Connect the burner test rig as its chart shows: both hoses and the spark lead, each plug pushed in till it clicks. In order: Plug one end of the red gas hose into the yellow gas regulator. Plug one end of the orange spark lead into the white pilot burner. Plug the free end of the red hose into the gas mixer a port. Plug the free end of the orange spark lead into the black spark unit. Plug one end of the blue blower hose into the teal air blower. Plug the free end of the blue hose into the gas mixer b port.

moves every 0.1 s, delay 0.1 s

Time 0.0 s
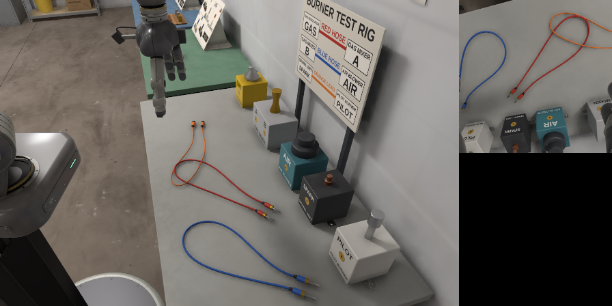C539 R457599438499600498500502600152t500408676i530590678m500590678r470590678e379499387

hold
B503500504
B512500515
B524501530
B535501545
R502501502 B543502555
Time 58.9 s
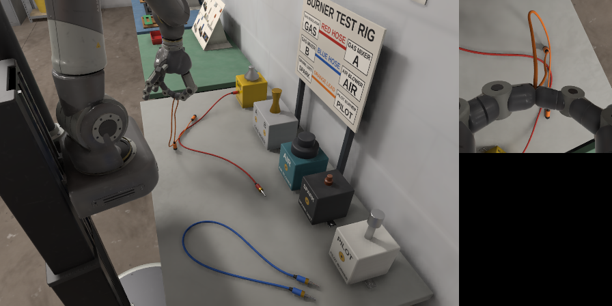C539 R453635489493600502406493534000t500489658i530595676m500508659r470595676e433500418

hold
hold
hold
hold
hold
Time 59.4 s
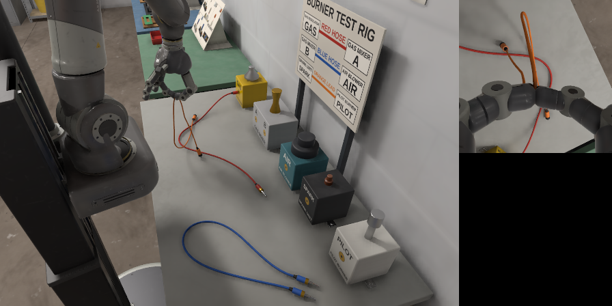C539 R453635489493600502406493534000t500489658i530595676m500508659r470595676e433500418

hold
hold
hold
hold
hold
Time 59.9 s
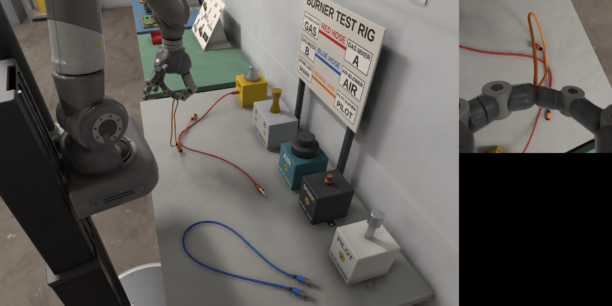C539 R453635489493600502406493534000t500489658i530595676m500508659r470595676e433500418

hold
hold
hold
hold
hold
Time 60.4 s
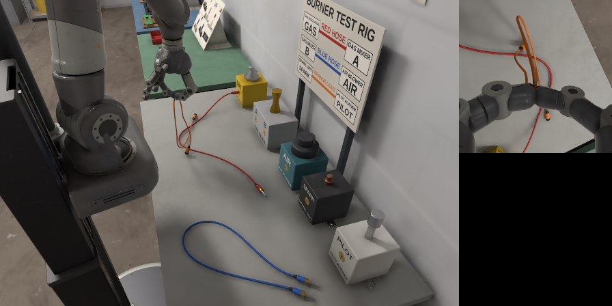C539 R453635489493600502406493534000t500489658i530595676m500508659r470595676e433500418

hold
hold
hold
hold
hold
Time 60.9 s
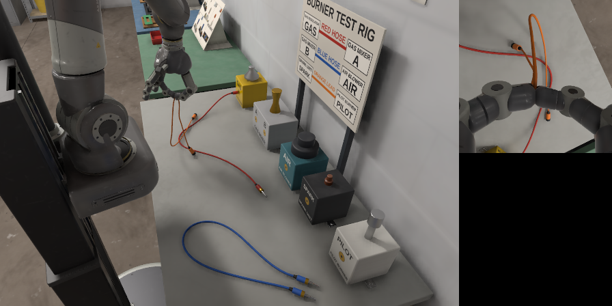C539 R453635489493600502406493534000t500489658i530595676m500508659r470595676e433500418

hold
hold
hold
hold
hold
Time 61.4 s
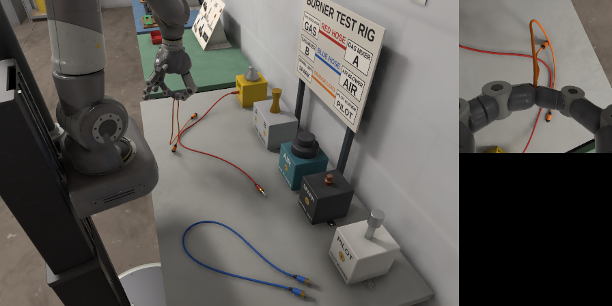C539 R453635489493600502406493534000t500489658i530595676m500508659r470595676e433500418

hold
hold
hold
hold
hold
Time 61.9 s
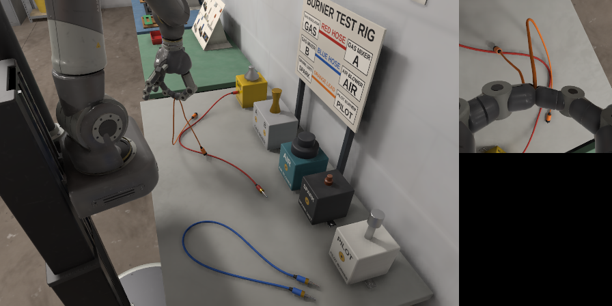C539 R453635489493600502406493534000t500489658i530595676m500508659r470595676e433500418

hold
hold
hold
hold
hold
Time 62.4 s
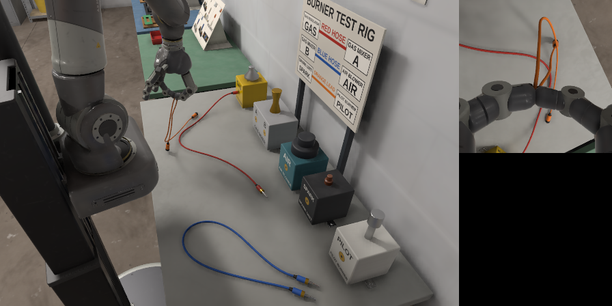C539 R453635489493600502406493534000t500489658i530595676m500508659r470595676e433500418

hold
hold
hold
hold
hold
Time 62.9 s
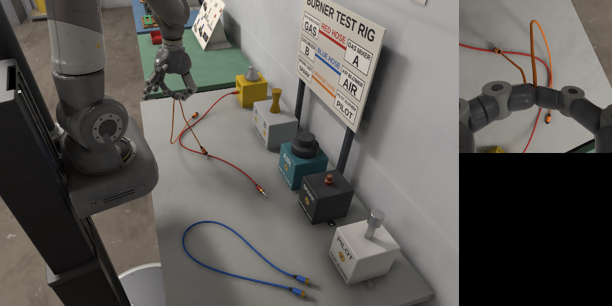C539 R453635489493600502406493534000t500489658i530595676m500508659r470595676e433500418

hold
hold
hold
hold
hold
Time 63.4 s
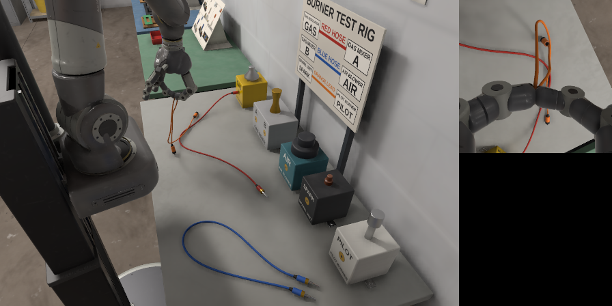C539 R453635489493600502406493534000t500489658i530595676m500508659r470595676e433500418

hold
hold
hold
hold
hold
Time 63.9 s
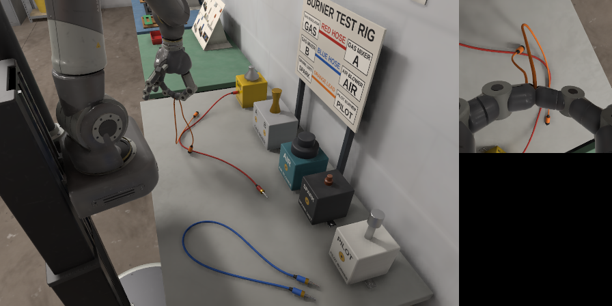C539 R453635489493600502406493534000t500489658i530595676m500508659r470595676e433500418

hold
hold
hold
hold
hold
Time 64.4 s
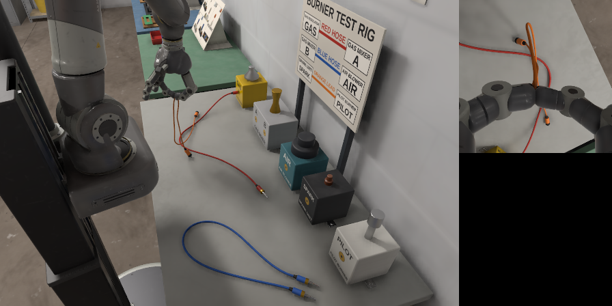C539 R453635489493600502406493534000t500489658i530595676m500508659r470595676e433500418

hold
hold
hold
hold
hold
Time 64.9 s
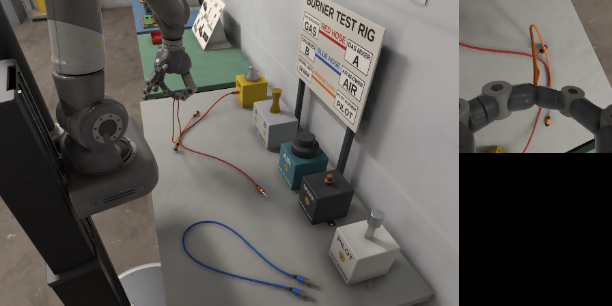C539 R453635489493600502406493534000t500489658i530595676m500508659r470595676e433500418

hold
hold
hold
hold
hold
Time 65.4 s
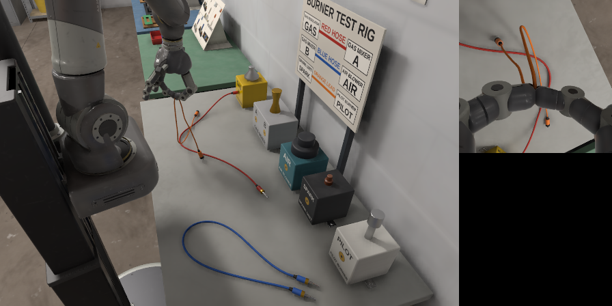C539 R453635489493600502406493534000t500489658i530595676m500508659r470595676e433500418

hold
hold
hold
hold
hold
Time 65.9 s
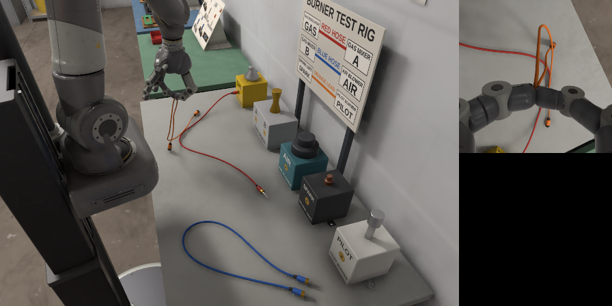C539 R453635489493600502406493534000t500489658i530595676m500508659r470595676e433500418

hold
hold
hold
hold
hold
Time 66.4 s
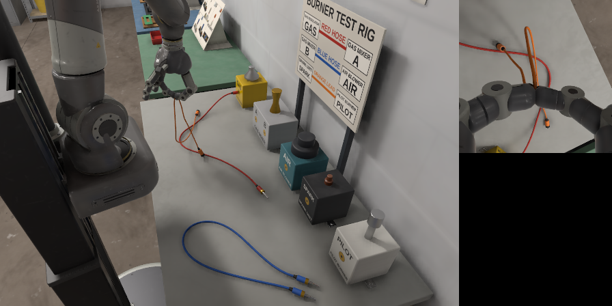C539 R453635489493600502406493534000t500489658i530595676m500508659r470595676e433500418

hold
hold
hold
hold
hold
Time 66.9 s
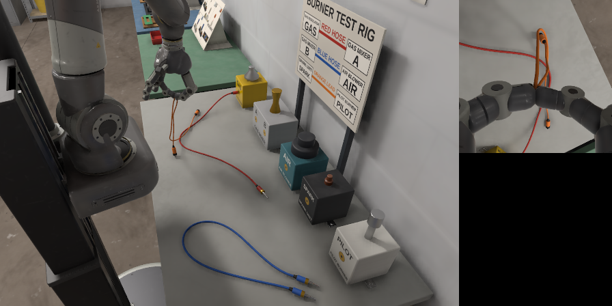C539 R453635489493600502406493534000t500489658i530595676m500508659r470595676e433500418

hold
hold
hold
hold
hold
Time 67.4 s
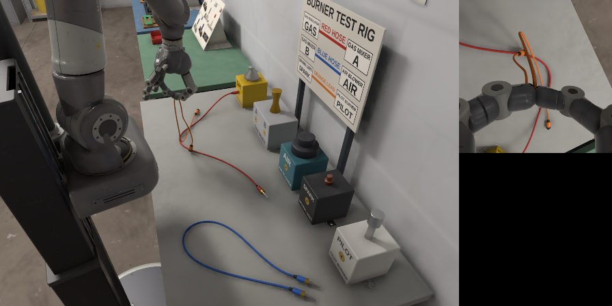C539 R453635489493600502406493534000t500489658i530595676m500508659r470595676e433500418

hold
hold
hold
hold
hold
